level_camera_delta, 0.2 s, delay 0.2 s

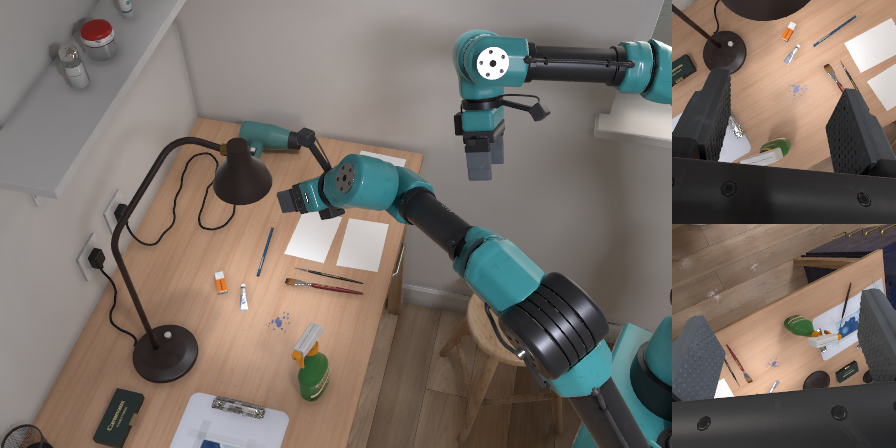R 230 984 931, 10 84 -53, -37 -47 -80, 94. L -96 1048 925, -59 67 45, 76 27 59, 68. Camera 1551, -3 77 63, 100 3 0

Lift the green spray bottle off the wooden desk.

R478540487477508496500 L505531470480525491500
